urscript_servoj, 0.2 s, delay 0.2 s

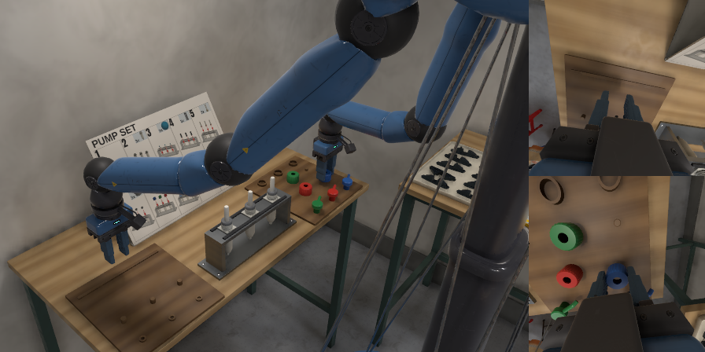R joints 11 4 77 0 -81 -11, 447 -289 841, 0 0 -100, 0 -100 0, 38. L joints 20 32 44 0 -76 -20, 573 394 887, 0 0 -100, 0 -100 0, 30. Torso joints 845. Base. Camera -261 859 1710, 53 -64 -55, -76 -65 2
servoj([0.1982, 0.0774, 1.3397, -0.0006, -1.4154, -0.1976]) # right
rq_move(153) # right
servoj([0.3487, 0.5607, 0.7729, 0.0024, -1.3328, -0.3533]) # left
rq_move(175) # left
set_torso([0.845])
set_base([0.000, 0.000, 0.0000])

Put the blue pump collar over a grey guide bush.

servoj([0.1937, 0.0480, 1.5856, -0.0005, -1.6331, -0.1934]) # right
rq_move(166) # right
servoj([0.3485, 0.5616, 0.7713, 0.0023, -1.3321, -0.3531]) # left
set_base([0.000, 0.000, -0.0002])
